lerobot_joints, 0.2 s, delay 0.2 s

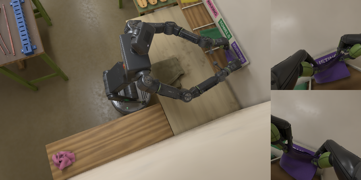R joints 71 27 -56 53 105 -11 -29, 791 -159 353, 66 48 -58, 62 9 78, 0, tips 15 37 125, 16 52 126, 6 45 63, -10 43 56, -22 42 51. L joints 75 2 -64 58 0 -44 79, 761 -55 352, 66 -30 -69, -74 -10 -67, 0, tips 14 -39 126, 16 -55 127, 6 -45 63, -10 -43 56, -22 -42 51. Torso joints 474. Base. Camera -151 -586 1624, 10 27 -96, 97 -22 4
{"right_j1.pos": 71.1, "right_j2.pos": 27.1, "right_j3.pos": -55.6, "right_j4.pos": 52.8, "right_j5.pos": 104.5, "right_j6.pos": -11.2, "right_j7.pos": -28.9, "right_grip.pos": 0, "right_thumb_x.pos": 15.0, "right_thumb_y.pos": 36.6, "right_thumb_z.pos": 125.5, "right_index_x.pos": 16.5, "right_index_y.pos": 52.0, "right_index_z.pos": 125.8, "right_middle_x.pos": 6.2, "right_middle_y.pos": 45.0, "right_middle_z.pos": 62.7, "right_ring_x.pos": -10.0, "right_ring_y.pos": 42.9, "right_ring_z.pos": 56.0, "right_little_x.pos": -21.6, "right_little_y.pos": 41.7, "right_little_z.pos": 50.8, "left_j1.pos": 75.4, "left_j2.pos": 2.2, "left_j3.pos": -64.0, "left_j4.pos": 57.6, "left_j5.pos": -0.3, "left_j6.pos": -43.7, "left_j7.pos": 79.3, "left_grip.pos": 0, "left_thumb_x.pos": 14.5, "left_thumb_y.pos": -39.3, "left_thumb_z.pos": 125.9, "left_index_x.pos": 16.1, "left_index_y.pos": -55.0, "left_index_z.pos": 126.5, "left_middle_x.pos": 6.4, "left_middle_y.pos": -44.9, "left_middle_z.pos": 62.9, "left_ring_x.pos": -10.1, "left_ring_y.pos": -42.8, "left_ring_z.pos": 55.6, "left_little_x.pos": -21.7, "left_little_y.pos": -41.8, "left_little_z.pos": 50.8, "t1.pos": 474.3, "forward.pos": 0.0, "left.pos": 0.0, "turn_left.pos": 0.0}

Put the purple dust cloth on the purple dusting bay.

{"right_j1.pos": 75.1, "right_j2.pos": 35.7, "right_j3.pos": -73.4, "right_j4.pos": 63.3, "right_j5.pos": 104.8, "right_j6.pos": -1.7, "right_j7.pos": -14.9, "right_grip.pos": 0, "right_thumb_x.pos": 16.0, "right_thumb_y.pos": 51.3, "right_thumb_z.pos": 120.8, "right_index_x.pos": 18.3, "right_index_y.pos": 39.7, "right_index_z.pos": 121.5, "right_middle_x.pos": 6.3, "right_middle_y.pos": 44.7, "right_middle_z.pos": 63.3, "right_ring_x.pos": -9.9, "right_ring_y.pos": 42.5, "right_ring_z.pos": 56.0, "right_little_x.pos": -21.2, "right_little_y.pos": 41.7, "right_little_z.pos": 50.7, "left_j1.pos": 70.0, "left_j2.pos": 4.5, "left_j3.pos": -64.4, "left_j4.pos": 65.9, "left_j5.pos": -10.1, "left_j6.pos": -46.5, "left_j7.pos": 84.4, "left_grip.pos": 0, "left_thumb_x.pos": 16.3, "left_thumb_y.pos": -56.5, "left_thumb_z.pos": 120.3, "left_index_x.pos": 18.9, "left_index_y.pos": -38.8, "left_index_z.pos": 120.7, "left_middle_x.pos": 6.4, "left_middle_y.pos": -44.4, "left_middle_z.pos": 63.2, "left_ring_x.pos": -10.6, "left_ring_y.pos": -42.4, "left_ring_z.pos": 55.9, "left_little_x.pos": -21.3, "left_little_y.pos": -41.7, "left_little_z.pos": 51.1, "t1.pos": 473.2, "forward.pos": 0.1, "left.pos": -0.1, "turn_left.pos": 0.0}
